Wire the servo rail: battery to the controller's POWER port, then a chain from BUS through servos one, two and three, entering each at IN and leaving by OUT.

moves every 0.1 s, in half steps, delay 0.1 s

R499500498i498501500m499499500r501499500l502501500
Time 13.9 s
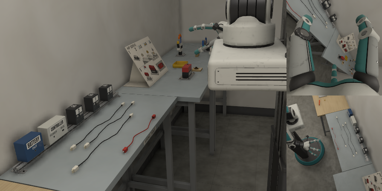C520 R559565588426545550547480586158t500410647i585472647m553573647r447573647l415472647e589443520

Ri492503502m495493502r505493502l508503502
Ri474508506m484478506r516478506l526508506
R498498501i474508505m484478505r516478505l526508505
Ri474508503m484478503r516478503l526508503
Ri477508500m485480500r516478500l523508500
Ri481506498m488484498r516478498l519506498
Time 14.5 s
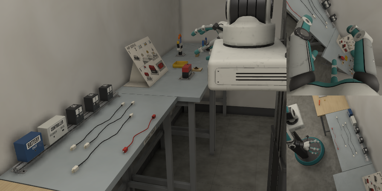C520 R559565588426545550547480586126t500410647i558481652m536550652r464550652l442481652e589443520

Ri486505497m491488497r516479495l514505497
Ri490503496m494491496r515479493l510503496
Ri492503496m495493496r514480491l508503496
Rt500499500r514481489
Rm499498499r513482487
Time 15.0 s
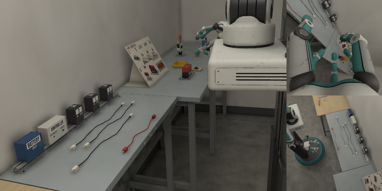C520 R559565588426545550547480586083t500410647i535488648m522530648r488517645l465488648e589443520

Rr512483485
Rr511485483
Rr510486482
Rr509488481
R497498497r507490481
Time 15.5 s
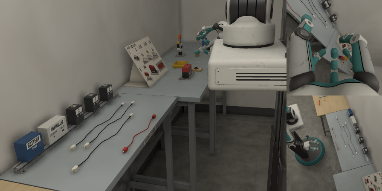C520 R559565588426545550547480586075t500409647i533489647m521528647r506492623l467489647e589443520

Rr504494484
Rr502497488
Rr500500490
R500500500r500501491
hold
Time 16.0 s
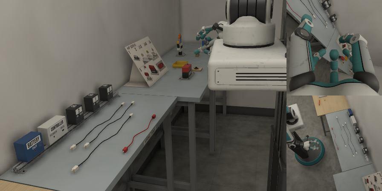C520 R558565588426545550547480586083t500409647i533489647m521528647r513482599l467489647e589443520

hold
hold
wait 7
Ri488504501m492490500l512504501
Ri489503502
Ri478507490m493490500l512504500
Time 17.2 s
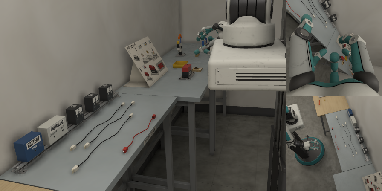C520 R559565588426545550547480586079t500409647i528491648m517524647r513483593l472491648e589443520

Ri478507488l506502499
Ri479507487
Ri482506487m499499499
Ri484505487
Ri485505487
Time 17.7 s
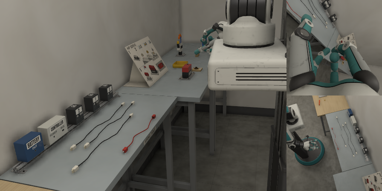C520 R559565588426545550547480586073t500409647i498501631m512516647r513483593l480494647e589443520

hold
hold
R478504483492492497500
R454512469484484494500
R437524459479478491500
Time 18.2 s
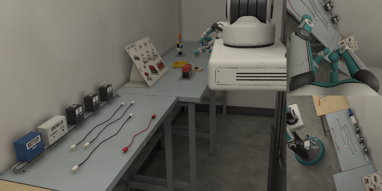C520 R556566586425548546543482589073t500409647i487504623m512517646r512483593l480494647e588443520

R430538453476474490500
R428546452476472490500
R428550452476472489500
R428550452474474489500
R427552451475474491500
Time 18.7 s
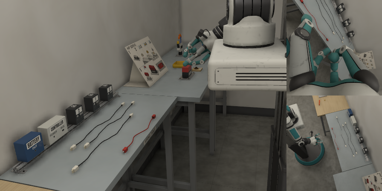C520 R537577572423562515519500598073t500409647i487504623m512517646r512483593l480494647e580444525

R429554450476474490500
R430554452476472490500
R427556451474472489500
R427558451474474489500
R427558451476474490500
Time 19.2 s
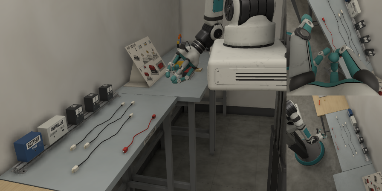C520 R517593558430569480495523597073t500409647i487504623m512517646r512483593l480494647e567452538

R429558450476474490500
R429560450476474490500
R429562450476474490500
R429564450476476490500
R431564451477476492500
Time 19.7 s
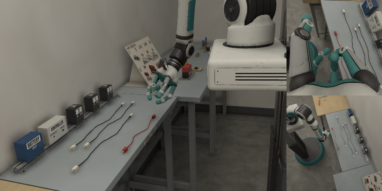C520 R498610543446567449476546586073t500409647i487504623m512517646r512483593l480494647e545469549

R433564450477476492500
R434566452479476491500
R439566454480478493500
R447564457482482494500
R464552467490488496500
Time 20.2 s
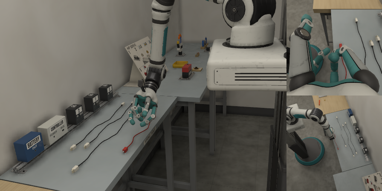C520 R480628529465557426463564567073t500409647i487504623m512517646r512483593l480494647e523493551

R480538478495494498500
R491520489497498499500
hold
hold
hold
hold
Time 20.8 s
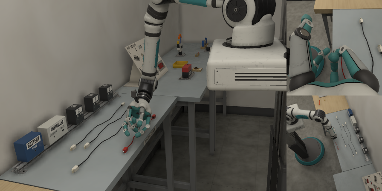C520 R476636525470554422461568562073t500409647i487504623m512517646r512483593l480494647e516505549

hold
R504498498
R504496500
hold
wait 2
R501498497504502498500
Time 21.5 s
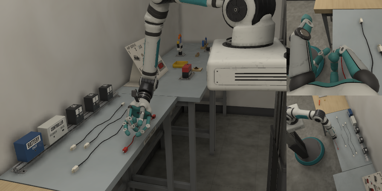C520 R476635526470555422461568562073t500409647i487504623m512517646r512483593l480494647e516505549

R503498497506502498500
hold
hold
hold
R496504500
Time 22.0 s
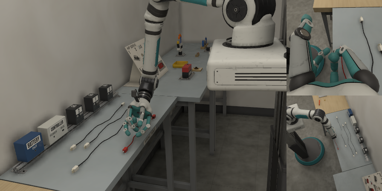C520 R476635525470557423463567564073t500409647i487504623m512517646r512483593l480494647e516503549

R489512500
R487514501
R489514500
R488514498
R488514498
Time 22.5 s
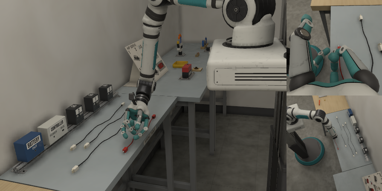C520 R473639526470557423463567564073t500409647i487504623m512517646r512483593l480494647e515507549

R489514500
R489514500
R489514500
R489514500
R489514500
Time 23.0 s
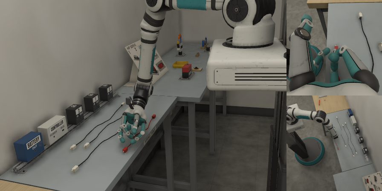C520 R470643526470557423463567564073t500409647i487504623m512517646r512483593l480494647e513512548

R491516499
R497518497
R500518500501500502500
R502518499
R502516499498500501500
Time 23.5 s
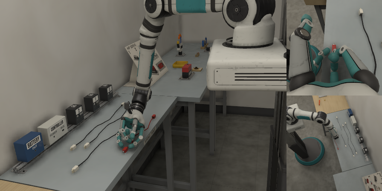C520 R468648526470556423462567564073t500409647i487504623m512517646r512483593l480494647e512517547

R502510499
R502504499
hold
hold
Rm495493500l508503500
hold
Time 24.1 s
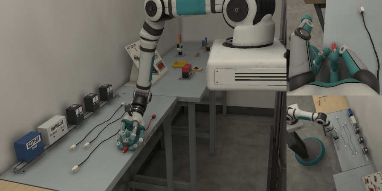C520 R468650526470556423462567563072t500409647i487504623m512516646r512483593l480494647e512520548

hold
hold
Rm498497499l504501498
Rm497496499l506501497
Rm496495498l508502496
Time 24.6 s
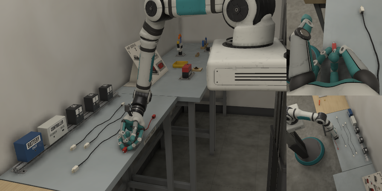C520 R468650526470556423462567563068t500409647i487504623m508511647r512483593l487496648e512520548

Rm495495497l509503495
Rm494495496l509504495
Rm492495495l508505494
hold
hold
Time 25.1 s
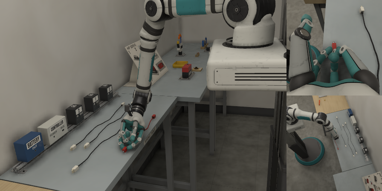C520 R468650526470556423462567563068t500409647i487504623m508510647r512483593l489495646e512520548

Rm498500499l514507494
Rm498499498
Rm497498497
Rm493494494
Rm489489492l509505494
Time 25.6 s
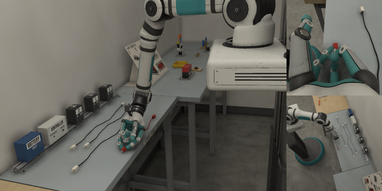C520 R468650526470556423462567563071t500409647i487504623m512514649r512483593l494497646e512520548

hold
hold
hold
hold
R500476500505498496500
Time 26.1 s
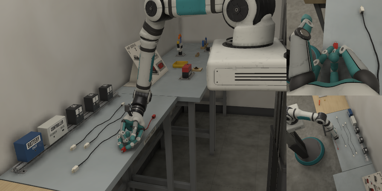C520 R468650526470556423462567563070t500409647i487504623m511513648r512483593l494496646e512520548

R496458500507498491500
R483458496515500483500
R476470489520500474500
R470476485523500473500
R468480485526502474500
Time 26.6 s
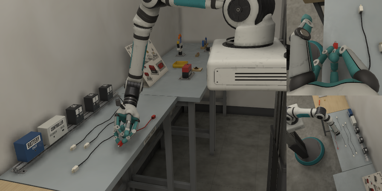C520 R464643525479569430472564572070t500409647i487504623m510513648r512483593l494495646e508507542

R468482485528506475500
R468484485530508479500
R467486484532510482500
R464486482531512485500
R464488482530516489500
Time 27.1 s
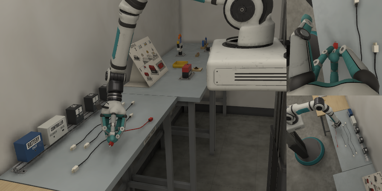C520 R455639521491588453489546588070t500409647i487504623m510513648r512483593l494495646e501494528

R464490482532518493500
R463490483531520496500
R461490484530522500500
R463492485526526506500
R463492485522528510500
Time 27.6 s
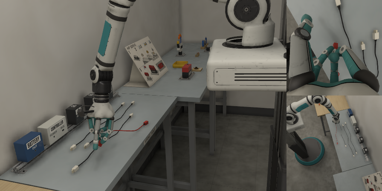C520 R444637518488598482509519598070t500409647i487504623m510513648r512483593l494495646e496486513

R468494485517530510500
R469494487514532512500
R469496489510534513500
R472496490507534517500
R472496490505534517500
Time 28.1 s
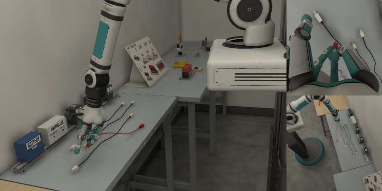C520 R434636514475597500536509593070t500409647i487504623m510513648r512483593l494495646e494484503

R473496492503534518500
R472498490501532519500
R472498490501532519500
R470498491500530522500
R473498492499530522500
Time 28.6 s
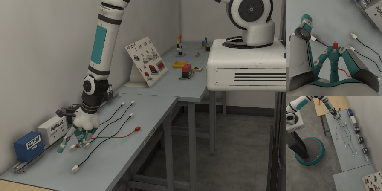C520 R425636512461591513561516577070t500409647i487504623m510513648r512483593l494495646e492486497

R470500491497530523500
R468500492496528526500
R466500491495524528500
R464502491495522528500
R462502492493520529500
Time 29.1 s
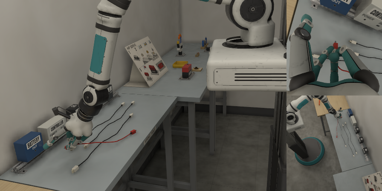C520 R415636509445581521573535559070t500409647i487504623m510513648r512483593l494495646e489490492

R462504492490518533500
R459504496488516533500
R460508497487516531500
R458510498487514531500
R459512500486510530500
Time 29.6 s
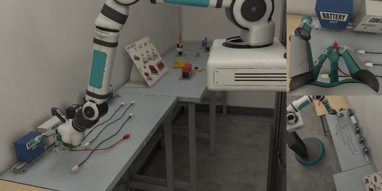C520 R403638507428565524568561541070t500409647i487504623m510513648r512483593l494495646e486500490

R463512505489506524500
R470512506494504516500
R484506504497502508500
hold
R503496503501500502500
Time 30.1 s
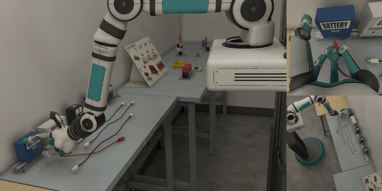C520 R395640508420555523559573533070t500409647i487504623m510513648r512483593l494495646e484512490

hold
R503498501
R501498502
R495496504
R491494508500498500500
R487494510
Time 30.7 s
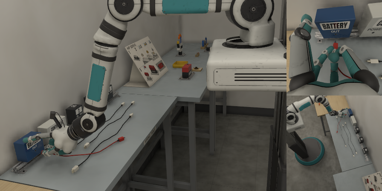C520 R394640508419554523559573534070t500409647i487504623m510513648r512483593l494495646e484512490

R487496510500498500500
R488496507500498500500
R488494507500498500500
hold
hold
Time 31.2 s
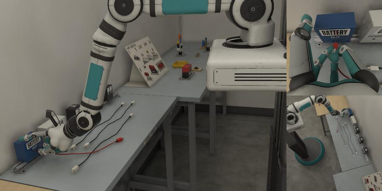C520 R390639510419554522559573535070t500409647i487504623m510513648r512483593l494495646e484513492

R503498501
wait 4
R503496503
hold
hold
hold
R500498500497498499500
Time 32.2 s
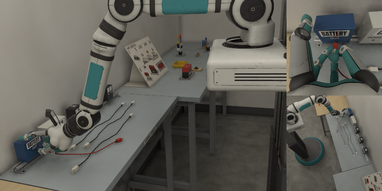C520 R390639511419555521559573535070t500409647i487504623m510513648r512483593l494495646e484513492

R500500500498496496500
R499498503499498498500
R497498503
R497500503
R499500503
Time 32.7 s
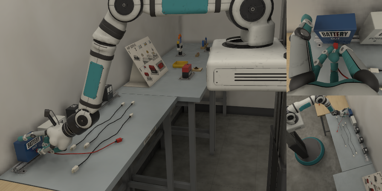C520 R389639511419556520559573535070t500409647i487504623m510513648r512483593l494495646e484513493

R497498503
R495498504
R495498504
R493496505
hold
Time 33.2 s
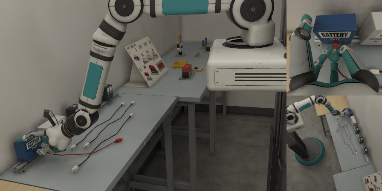C520 R388640511420556520559572535070t500409647i487504623m510513648r512483593l494496646e484514493

hold
hold
Ri506498510
hold
Ri506498509
Ri504498506
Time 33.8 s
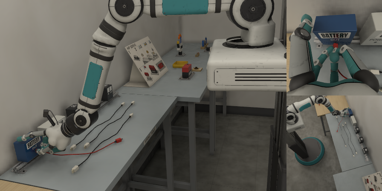C520 R388640511420556520559572535070t500409647i491504630m509514648r512483593l493495646e484514493

hold
Rm492490494
hold
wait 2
R493496505
R490496507
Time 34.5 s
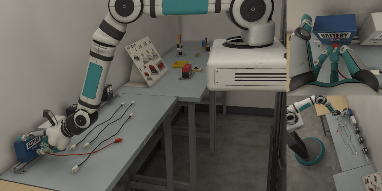C520 R388640511420556520559572535070t500409647i492504632m509514648r513483593l493495646e484514493

R490496507
R490496507i505497505
R488496507i508495508
R486494508i512492511
R482494510i516490513
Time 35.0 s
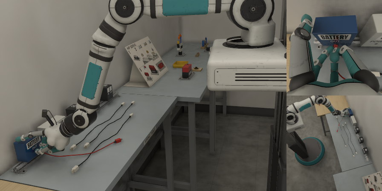C520 R387640511420557520559572535070t500409647i491504631m507514647r513483593l494495646e484514494

R481494510i519487515
hold
hold
R485496511
hold
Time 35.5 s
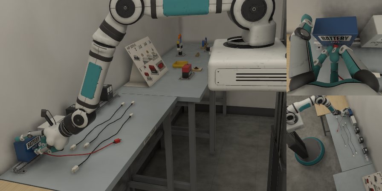C520 R386640511420557519560572535069t500409647i490502631m507514647r513483593l493494646e484515494

hold
R486496513
R487496514
R483496516
R481496517
hold
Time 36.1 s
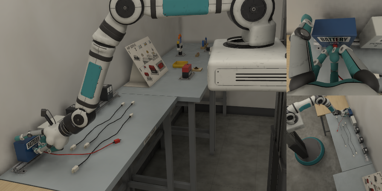C520 R386640512420557519559572536069t500409647i490502630m506513647r513483593l493493647e484515494

hold
R491496508
R498496505
R502496504
R505496502
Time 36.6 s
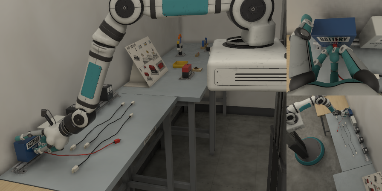C520 R386640512420556519559572536069t500409647i491501631m507512647r513483593l493492647e484515494

R507494501
R509494501
hold
hold
Ri501504501
